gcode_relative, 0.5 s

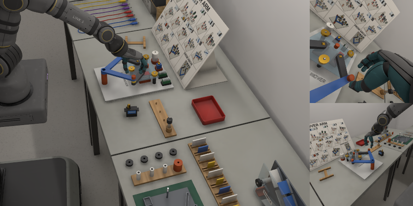R 506 19 118, 0 0 -100, 100 0 0, 37, tips 13 14 105, 18 64 105, 3 64 105. Camera 353 -1159 1134, 14 69 -71, 99 -16 4

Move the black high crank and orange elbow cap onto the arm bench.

G91 G1 X-0.5 Y0.8 Z-12.3 A0.0 B0.0 C0.0 S37.3
